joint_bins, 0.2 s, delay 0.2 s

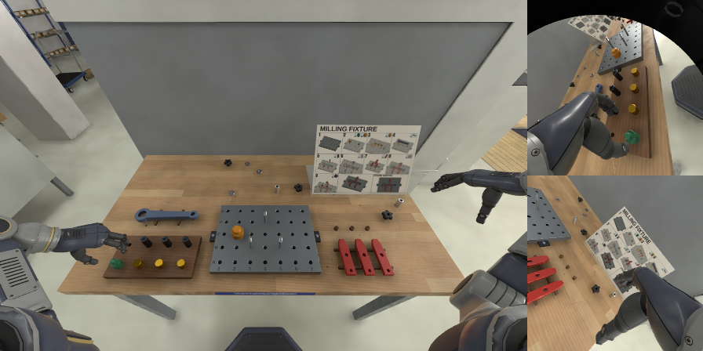R joints 63 57 -10 71 49 -112 -57, 430 -539 1095, 0 0 -100, 90 43 0, 96, tips 15 -12 123, 21 106 124, 4 106 125, -13 107 122, -28 104 102. L joints 80 37 -33 79 61 -115 -88, 345 461 956, 0 0 -100, -51 86 0, 60, tips 15 -9 125, 24 -84 126, 6 -84 126, -10 -40 66, -21 -39 59. Torso joints 669. Base. Head 0 46. Camera 113 0 1532, 70 0 -72, 0 -100 0

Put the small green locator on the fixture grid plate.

128 128 128 128 128 128 128 255 128 128 128 128 128 128 128 128 128 128 128 128 128 128 128 128 128 128 128 128 128 128 160 128 128 128 128 128 128 128 128 128 128 128 128 128 128 128 128 128 128 128 128 128
